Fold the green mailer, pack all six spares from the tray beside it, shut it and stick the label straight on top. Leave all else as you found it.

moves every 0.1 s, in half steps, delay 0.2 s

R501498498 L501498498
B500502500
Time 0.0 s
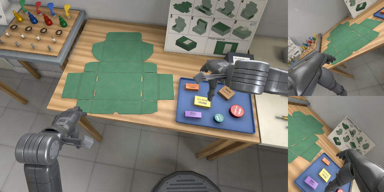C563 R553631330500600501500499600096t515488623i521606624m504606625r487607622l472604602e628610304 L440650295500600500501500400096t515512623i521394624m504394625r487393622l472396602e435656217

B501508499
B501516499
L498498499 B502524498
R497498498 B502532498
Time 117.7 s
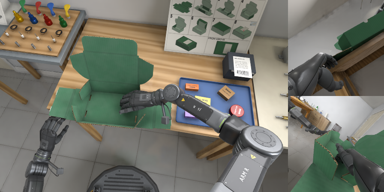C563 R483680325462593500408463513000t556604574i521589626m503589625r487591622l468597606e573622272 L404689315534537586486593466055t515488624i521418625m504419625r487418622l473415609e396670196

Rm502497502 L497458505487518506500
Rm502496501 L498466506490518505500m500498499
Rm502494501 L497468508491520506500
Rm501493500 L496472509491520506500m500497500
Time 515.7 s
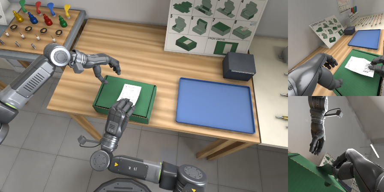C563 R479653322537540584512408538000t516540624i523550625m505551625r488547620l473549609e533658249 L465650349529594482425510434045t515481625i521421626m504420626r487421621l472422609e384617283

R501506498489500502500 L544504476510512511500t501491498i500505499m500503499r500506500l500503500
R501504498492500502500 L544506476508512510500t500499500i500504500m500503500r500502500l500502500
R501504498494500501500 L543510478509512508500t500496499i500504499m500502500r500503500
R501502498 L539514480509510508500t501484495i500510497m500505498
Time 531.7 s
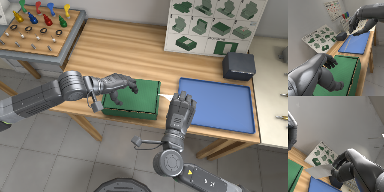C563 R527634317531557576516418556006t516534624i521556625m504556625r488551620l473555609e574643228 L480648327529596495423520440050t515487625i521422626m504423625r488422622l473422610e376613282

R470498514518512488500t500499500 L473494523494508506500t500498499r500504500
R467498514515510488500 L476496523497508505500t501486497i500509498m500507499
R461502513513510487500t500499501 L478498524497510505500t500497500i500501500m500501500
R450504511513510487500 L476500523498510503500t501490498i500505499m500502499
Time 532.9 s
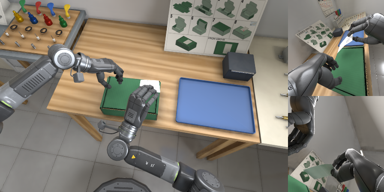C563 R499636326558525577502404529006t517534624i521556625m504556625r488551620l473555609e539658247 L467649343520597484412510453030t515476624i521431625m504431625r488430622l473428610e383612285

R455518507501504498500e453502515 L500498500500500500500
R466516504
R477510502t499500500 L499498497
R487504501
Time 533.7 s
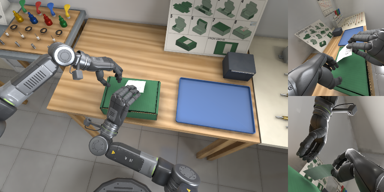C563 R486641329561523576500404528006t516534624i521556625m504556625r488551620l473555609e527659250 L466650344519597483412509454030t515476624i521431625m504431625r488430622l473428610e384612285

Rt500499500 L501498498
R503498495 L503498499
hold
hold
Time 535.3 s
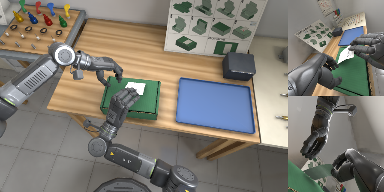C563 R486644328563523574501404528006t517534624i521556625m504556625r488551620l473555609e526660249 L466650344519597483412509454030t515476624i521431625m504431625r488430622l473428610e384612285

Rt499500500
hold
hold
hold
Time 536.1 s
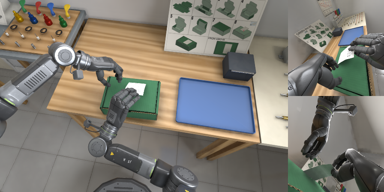C563 R486644328563523575501404528006t516534624i521556625m504556625r488551620l473555609e526660249 L466650344519597483412509454030t515476624i521431625m504431625r488430622l473428610e384612285

R499500494497500501500
R500504493496500500500
R499506490493500500500t500501500
R499510490492500502500 L502496497
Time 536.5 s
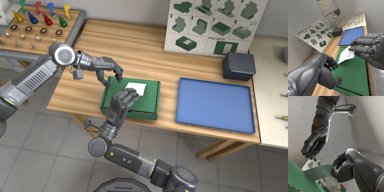C563 R486644328563523574501404529007t516533624i521556625m504556625r488551620l473555609e526660249 L466650344519597483412509454030t515476624i521431625m504431625r488430622l473428610e384612285

R499510490490500501500 L507496497502502501500
R500510493490500501500 L511496498502506501500
R500510493490500501500 L518498498503508502500
R500510493489500502500 L524496496504510505500
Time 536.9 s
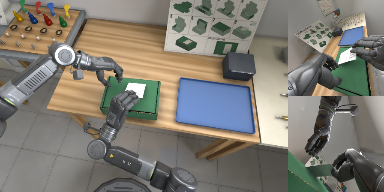C563 R485647326562528573501406535007t516534624i521556625m504556625r488551620l473555609e526661247 L467650344519597483411509455030t515476624i521431625m504431625r488430622l473428610e385612285

R500510493489500502500 L528496494504510505500
R502510494489500502500 L528496494505512503500
R500512496490500501500 L528498494505512503500
R501510498490500501500 L529496495505512503500
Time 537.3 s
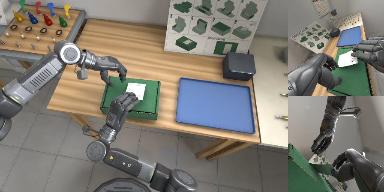C563 R485649325562534570503409542006t516534624i521556625m504556625r488551620l473555609e526662246 L471650344515598484408508461030t515476624i521431625m504431625r488430622l473428610e390611286

R501510498490500501500 L530498493505510503500
R501510498489500502500 L530500491505510503500
R501510498490500501500 L528504490504508505500e524490504
R500508500492500502500 L529506488504508505500
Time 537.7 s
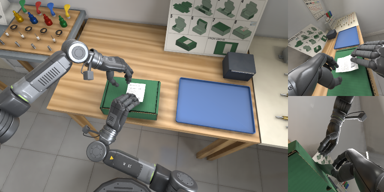C563 R485652325562540568503412548006t516534624i521556625m504556625r488551620l473555609e525663245 L477650343512598487405507468030t515476624i521431625m504431625r488430622l473428610e396610287

R500506500494500501500 L529510488505508503500
R500506500 L531512485505508503500
R501502498497500501500 L528512487505508503500
Rt500499500 L524512489504506505500
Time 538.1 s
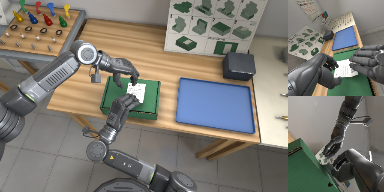C563 R485654325561544566504415553006t516534624i521556625m504556625r488551620l473555609e525663244 L482651341509599489404506474030t515476624i521431625m504431625r488430622l473428610e401610287

L518510490503506502500
L514506493
L508500495500502500500
Rt499500500
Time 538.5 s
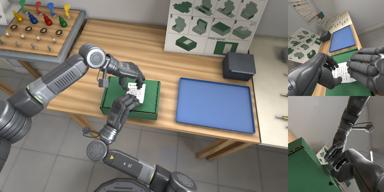C563 R486655325561545565504416554007t516534624i521556625m504556625r488551620l473555609e525663244 L486654339506599491403504478030t515476624i521431625m504431625r488430622l473428610e404610287

hold
hold
L499506497
L499512497
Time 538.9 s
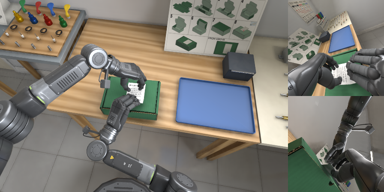C563 R486655325561545565504416554007t516534624i521556625m504556625r488551620l473555609e525663244 L487654339506599491402504479030t515476624i521431625m504431625r488430622l473428610e405610287

L499518497
L499516497
L498512496
L498508496
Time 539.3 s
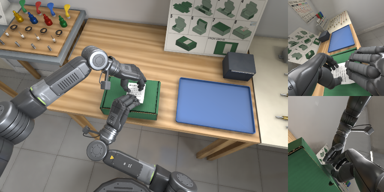C563 R486655325561545565504416554007t516534624i521556625m504556625r488551620l473555609e525663244 L487657339506599491402504479030t515476624i521431625m504431625r488430622l473428610e405612287

Rt499500500 L498506496
L498506496
L498508496
Rt499501500 L498512496
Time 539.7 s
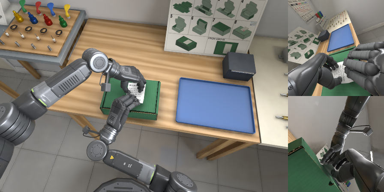C563 R486655325561545565504416554007t516533624i521556625m504556625r488551620l473555609e525663244 L487659338506599491402504479030t515476624i521431625m504431625r488430622l473428610e404613287

hold
L498514496
hold
Lm499500501
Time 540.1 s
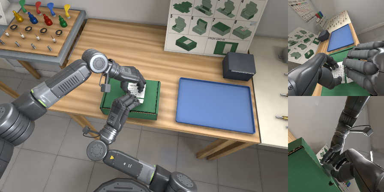C563 R486655325561545565504416554007t516533624i521556625m504556625r488551620l473555609e525663244 L487659338506599491402504479030t515475624i521431625m504430625r488430622l473428610e404613287

Lt500501501
hold
Rt499501499
Lm500500501
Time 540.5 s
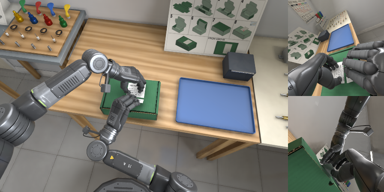C563 R486655325561545565504416554007t516534624i521556625m504556625r488551620l473555609e525663244 L487659338506599491402504479030t515475624i521431625m504431625r488430622l473428610e404613287

hold
hold
R498498499498500499500t500501500i500502500m500502500r500503501l500502500e500496507
R498498499493500500500t500501501i500503500m500503500r499507501l500506500
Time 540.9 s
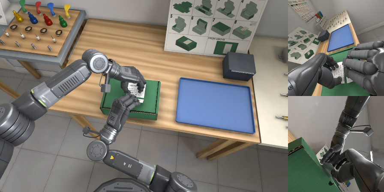C563 R486655325561545565504416554006t516534623i521556625m504556625r488551620l473555609e525663244 L487659338506599491402504479030t515475624i521431625m504431625r488430622l473428610e404613287

R499496497490500501500r499507501
R500496496486500503500r500505501l499504500 Lm501500501
R500496496484500502500
R500496496483500501500
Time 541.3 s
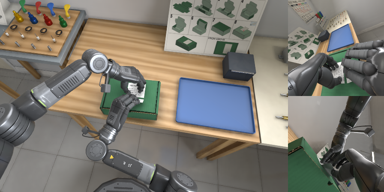C563 R485654324561549562505419559008t516535624i521558625m504558625r487558621l473561609e525663245 L487659338506599491402504479030t515475624i521431625m504431625r488430622l473428610e404613287

R500496496483500501500
R499496497484500502500t499500500
R499496497489500502500 Lt500502500
R501496498493502500500
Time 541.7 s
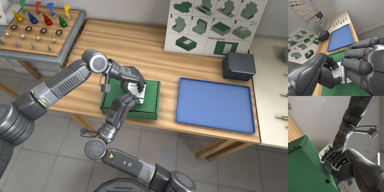C563 R485654323560556556506426567008t515535624i521559625m504558625r488559621l472562609e524663245 L487659338506599492402504479029t515475625i521431625m504431625r488430622l473428610e404613287

Lm500499501
hold
Lm499499501
hold
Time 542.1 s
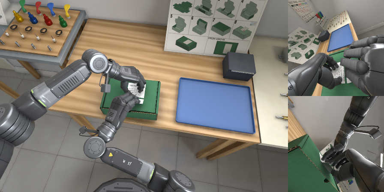C563 R485654323561558554506429570008t515535625i521559625m504558625r488559621l472562609e523662246 L487659338507599492402505479030t515476624i521431625m504431625r488430622l473428610e404613287

hold
Lt500501501
R500500500
R499500502 Lm500498501
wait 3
R499498494499500502500
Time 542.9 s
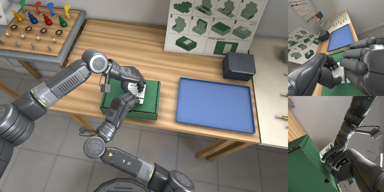C563 R485654323561558554506428570008t515535625i521559625m504558625r488559621l472562609e523662246 L487659338506599491402504479029t515475625i521431625m504431625r488430622l473428610e404613287

R499498490 Lt501502500
R499498483497500501500
R499498480 Lt501503500
R498496477497500501500 Lm500499501
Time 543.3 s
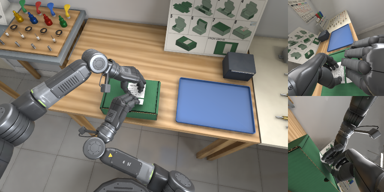C563 R485654322560559554507429570008t515535625i521559625m504558625r488559621l472562609e523663245 L487659338506599491402504479030t515475624i521431625m504431625r488430622l473428610e404613287

R499494480497500501500
R498494484497500501500
R498496489497500501500
hold
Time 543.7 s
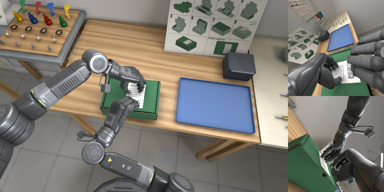C563 R485654318560560553507430572008t515535625i521559625m504558625r488559621l472562609e523664244 L487659338506599492402505479030t515476624i521431625m504431625r488430622l473428610e404613287

hold
Lt501502501m500498501
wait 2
R504492493502500504500t500495500i500505500m500506500r500505500l500505500 L498506496
R510486485506502509500t500489500i500511500m500511500r500510500l500509500e511500498 L499496497
R521478475509504515500t500484500i500516500m500514500r500515500l500511500 L499488497
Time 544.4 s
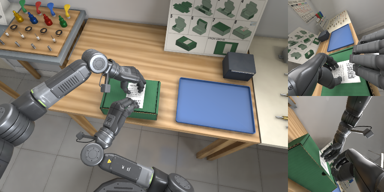C563 R484653317560561552507431572009t515535625i521559625m504559625r488559621l472562609e523664243 L487659338506599491402504479029t515475624i521431625m504430625r488430622l473428610e404613287

R528474468513504520500t500482500i500517500m500515500r500517500l500515500 L501480498
R537470469515504524500t500482500i499517500m500517501r500514501l500519500 L506482506t499499500m500501500
R543468473515502524500t500482500i499517500m500519500r500516501l501516499 L510492514
R555466485509494520500t500482500i500517500m500519500r500518500l501513497e544508464 L510500518m500501499
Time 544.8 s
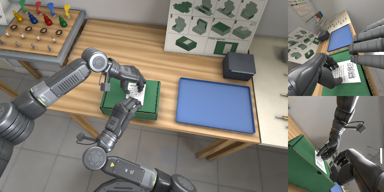C563 R488650313554563555516428567045t515516625i521578625m504576625r488578621l472578610e527665240 L487657339506599491402504479032t516477625i521431625m504429626r488430622l473428610e404612287

R565468492503486514500t501483499i500516500m500518500r500519499l500513494 L508504517t500499499
R575470494501480513500t501486498i500511499m500514500r500515499 L505504510
R581472493501478510500i500508498r500510500 L503508502
R584472495501476510500t500496499l499506497 L499508497
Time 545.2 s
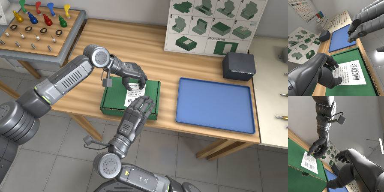C563 R499644310542567561522427564092t515494624i521601626m504601626r488600622l473597606e539665233 L489657342506599490402504479030t515476624i521431625m504430625r488430622l473428610e410611287

R585474498501478510500r500501500l499506497 L498510496
R583474501501480510500m500501500l499505497 L497510498
R579476506500484507500 L497512498
R576476511498488506500e595430459 L495512497
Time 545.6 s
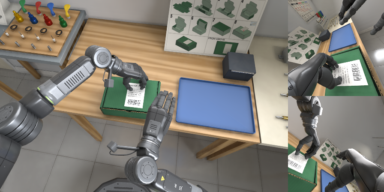C563 R515639310527569567518428567096t515488623i521602625m504606625r488607622l472603603e561657223 L489659342506599491402504479030t515476624i521431625m504431625r488430622l473428610e410612287

R576478516498490506500 Lt500500501m500500501
R577478521500492504500 Li500501500m500499501
R575482524498492503500 Lt500496499i500503499m500501500
R569484526498492503500 Lt501492498i500505499m500502500
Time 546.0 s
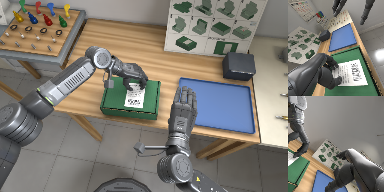C563 R531635312518571568515429569096t515488623i521602625m504606626r488607622l473601604e579643215 L489659342506599491402504479030t515475624i521431625m504431625r488430622l473428610e410612287

R559484524498494503500e547428471 L497510498t501494499i500502500
R546488518499496502500 L496500500t500497500
R531490511500496500500 L494488498t499506501i500496500m500499501
R514494504 L493480496i500497500
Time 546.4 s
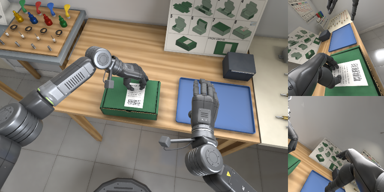C563 R544632317513572568513431571096t515488623i521602625m504606626r488607622l473601604e588629209 L489659342506599491402504479021t516469623i521434625m504432624r488430622l473428610e410612287

L495476490
L494484472e466494504
R498498496 L492492454
L490498446
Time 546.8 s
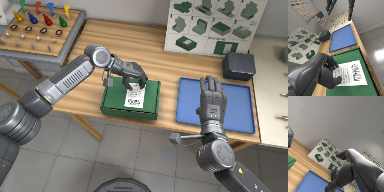C563 R547631318512572568512431571096t515488623i521602625m504606626r488607622l473601604e589626208 L488656341506599491402504479029t515475624i521431625m504431625r488430622l473428610e407611287

L491498447
L494502451
L494504458
L495504468
